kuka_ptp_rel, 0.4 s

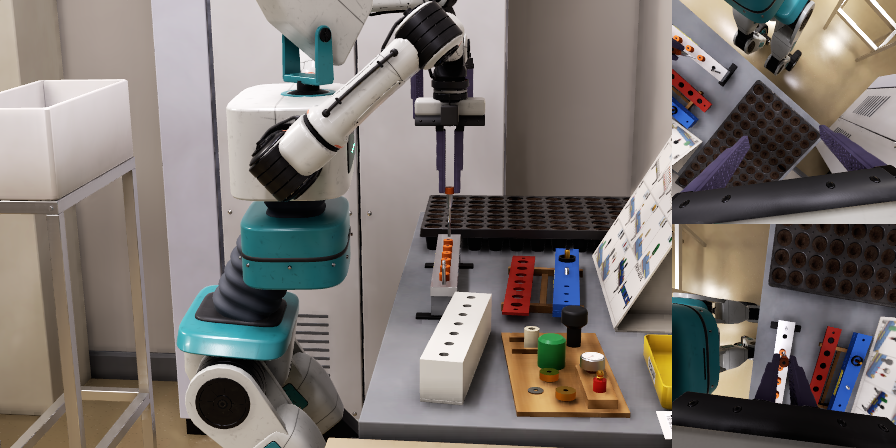R joints 132 3 -103 97 -48 79 -2, 328 52 175, -1 -1 -100, 100 -7 0, 16. L joints 7 132 15 110 -43 93 -111, 322 356 261, 0 0 -100, -70 71 0, 128. Torso joints 273. Base. Camera 252 -1898 615, -7 96 -25, 100 7 -3

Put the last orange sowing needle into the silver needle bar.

R: PTP_REL {A1 -2.18, A2 -4.50, A3 -1.40, A4 -1.55, A5 -1.64, A6 -3.11, A7 1.74}
R: GRIP(0.3)
L: PTP_REL {A1 0.11, A2 -0.15, A3 -0.14, A4 0.04, A5 -0.10, A6 0.02, A7 -0.05}
